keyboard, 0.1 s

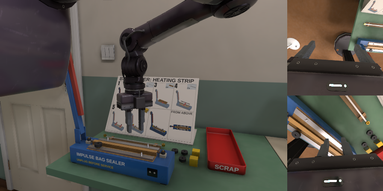R -29 222 586, 0 100 0, 89 -1 46, 33. L -388 -5 803, 0 100 0, 94 0 -34, 110. Base. Camera 341, 0 18 98, 100 0 0

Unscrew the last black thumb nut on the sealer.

R> a16 f1 s5 e3
